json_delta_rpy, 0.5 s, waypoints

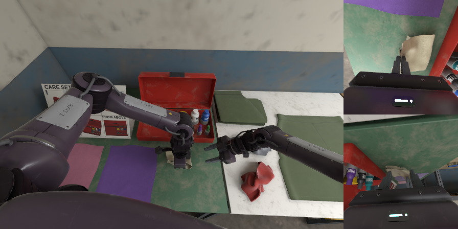R 457 -55 72, -19 68 -71, -96 -26 0, 50. L 390 67 58, 2 0 -100, 96 26 2, 3. Base. Head 17 52. Camera 129 22 758, 59 18 -79, 30 -96 0

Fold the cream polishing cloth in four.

{"right": {"position": {"x": 0.1, "y": 0.0, "z": -0.2}, "grip": 0.54}, "left": {"position": {"x": 0.1, "y": 0.5, "z": 8.0}, "rotation": {"roll": -0.2, "pitch": 0.8, "yaw": 0.0}, "grip": 0.00}, "base": {"forward": -0.1, "left": 0.0, "turn_left": 0.0}, "head": {"pan": 0.1, "tilt": 0.0}}
